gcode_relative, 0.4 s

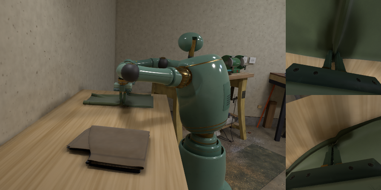R 577 119 831, 0 0 -100, -88 -48 0, 4. L 472 311 831, 0 0 -100, -88 -48 0, 10. Base. Camera -293 1326 1231, 50 -83 -27, -85 -53 6

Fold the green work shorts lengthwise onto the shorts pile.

T1 G91 G1 X-0.5 Y0.2 Z15.1 A0.0 B0.0 C0.0 S0.0
T2 G91 G1 X0.1 Y0.1 Z14.7 A0.0 B0.0 C0.0 S6.5
